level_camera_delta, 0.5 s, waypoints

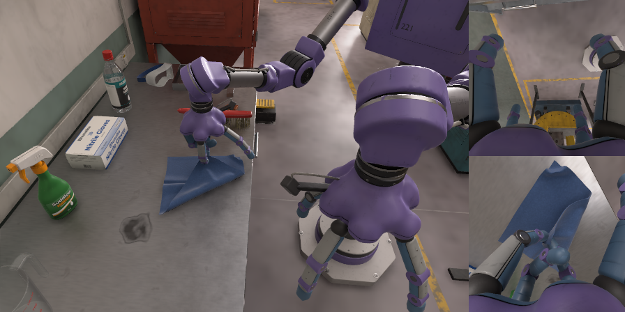R -85 629 690, 0 100 0, -6 0 -100, 1, tips 0 -9 179, 140 0 160, 0 11 180, 26 0 113. L 199 450 263, 7 100 -5, -58 8 81, 195, tips 0 110 179, 110 0 179, 0 -110 179, -110 0 179. Camera 702, 1 67 74, 100 -1 0

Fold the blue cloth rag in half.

R514508542500539500499t500501500i499500500m500498499r500500501 L500500500
